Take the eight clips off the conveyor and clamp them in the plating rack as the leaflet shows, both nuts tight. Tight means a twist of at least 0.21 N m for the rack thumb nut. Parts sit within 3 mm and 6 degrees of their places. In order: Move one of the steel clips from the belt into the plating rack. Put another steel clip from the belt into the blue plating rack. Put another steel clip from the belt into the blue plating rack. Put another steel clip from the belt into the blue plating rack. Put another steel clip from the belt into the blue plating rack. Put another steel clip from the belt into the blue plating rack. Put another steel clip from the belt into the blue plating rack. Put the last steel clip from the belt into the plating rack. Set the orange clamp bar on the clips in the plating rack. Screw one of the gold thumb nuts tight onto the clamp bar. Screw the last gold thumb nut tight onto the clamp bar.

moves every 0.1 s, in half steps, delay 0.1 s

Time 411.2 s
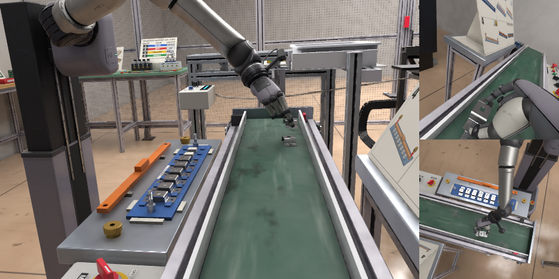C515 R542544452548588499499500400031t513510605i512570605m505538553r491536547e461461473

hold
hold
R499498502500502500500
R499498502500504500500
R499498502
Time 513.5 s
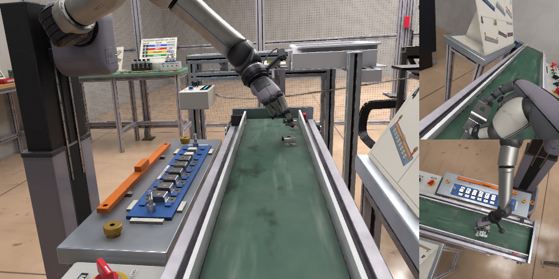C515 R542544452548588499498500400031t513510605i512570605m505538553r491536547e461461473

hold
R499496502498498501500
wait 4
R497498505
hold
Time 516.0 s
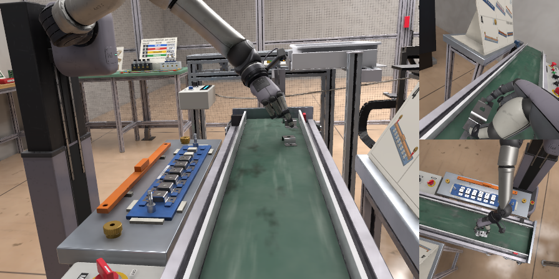C515 R542544453548588500498501400031t513510605i512570605m505538553r491536547e461461473

hold
hold
R499496502
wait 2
R499498502499500498500
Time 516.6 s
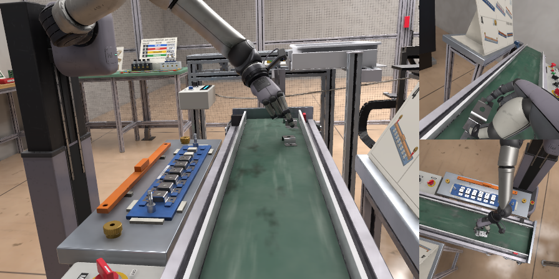C515 R542544452548588499498500400031t513510605i512570605m505538553r491536547e461461473

hold
hold
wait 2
R497496505500498500500
hold
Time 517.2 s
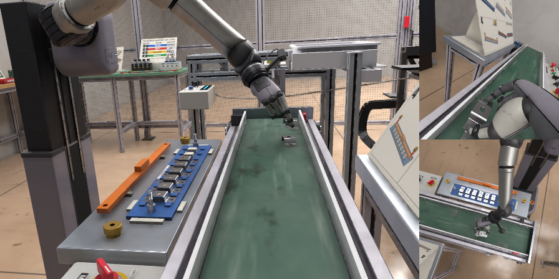C515 R542544452548588499498500400031t513510605i512570605m505538553r491536547e461461473

hold
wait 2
R498498501
hold
hold
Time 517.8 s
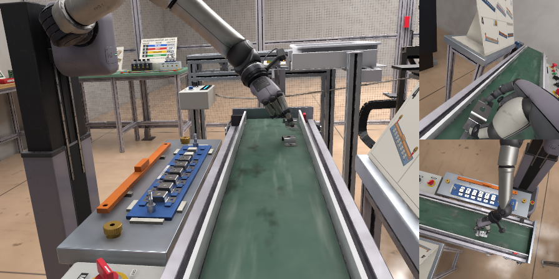C515 R542544452548588500499500400031t513510605i512570605m505538553r491536547e461461473

hold
hold
R499498504
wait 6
R499496502501500502500
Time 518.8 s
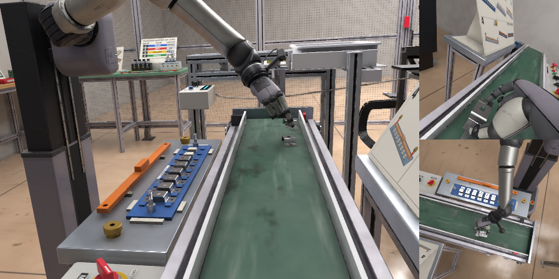C515 R542544453548588499499500400031t513510605i512570605m505538553r491536547e461461473

hold
hold
R498498501
hold
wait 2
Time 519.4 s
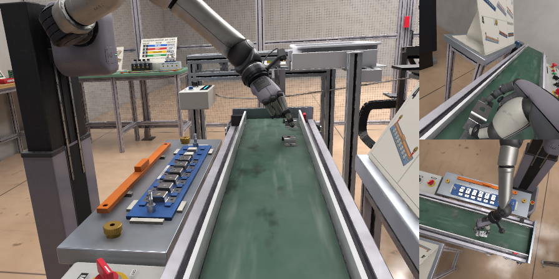C515 R542544452547588500499500400031t513510605i512570605m505538553r491536547e461461473

hold
R499496504499500498500
hold
hold
R499498502
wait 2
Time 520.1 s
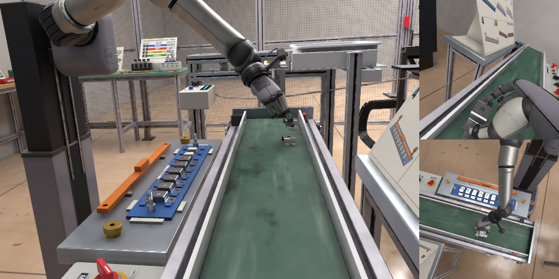C515 R542544452548588500499500400031t513510605i512570605m505538553r491536547e461461473

R497498503498502501500
hold
hold
hold
hold
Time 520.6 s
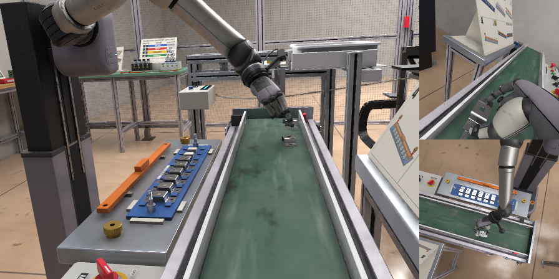C515 R542544453548588499498499400031t513510605i512570605m505538553r491536547e461461473

hold
hold
hold
R499496502502500499500
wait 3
R498498501
hold
hold
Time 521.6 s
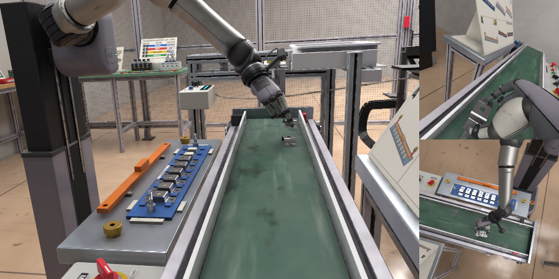C515 R542544453548588500498500400031t513510605i512570605m505538553r491536547e461461473

hold
hold
R499498504498500499500
hold
hold
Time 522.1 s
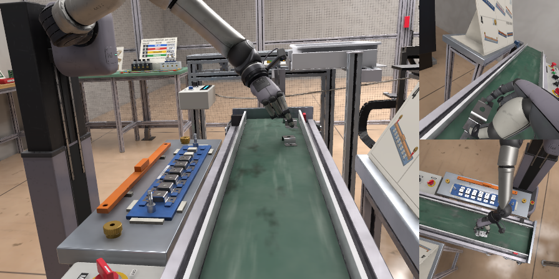C515 R542544452548588499498500400031t513510605i512570605m505538553r491536547e461461473

hold
R499498502500498500500
hold
hold
